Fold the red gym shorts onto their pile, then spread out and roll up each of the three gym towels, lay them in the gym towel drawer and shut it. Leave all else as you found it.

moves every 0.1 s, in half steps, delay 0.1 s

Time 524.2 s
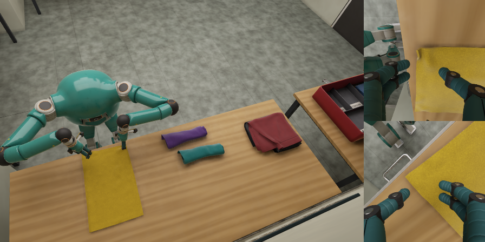C557 R383819389512599504597489477048t500467646i512532646m488532647e308779365 L436819409483599497530503405047t500533646i512468646m488468646e507779450

R495506504490410495500 L503504501
R495504504489410493500 L502504499
R495504504489412493500 L500504500
R497504503488412496500 L500506500
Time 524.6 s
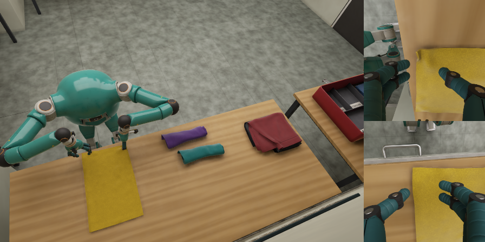C557 R383820390513599504589486543048t500467646i512532646m488532647e307783365 L437820409483598497529502404047t500533646i512468646m488468646e507779451

R497504503488418496500
R497504503490424495500e494510500 L502504499
R495504504490426495500 L502504499
R495504504490426495500 L503504501
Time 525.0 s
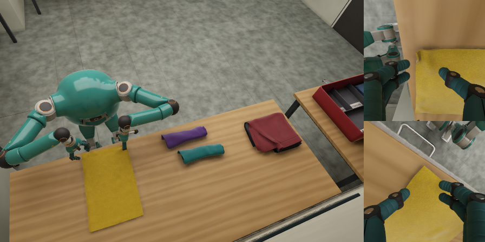C557 R382821391515599504546489588048t500467646i512532646m488532647e307786364 L437821409483598497529502404047t500533646i512468646m488468646e508780451

R495504504489426493500 L503504501
R497506503490430495500 L500506500
R497514503492450496500 L500514500
R499522503497472499500 L500522500
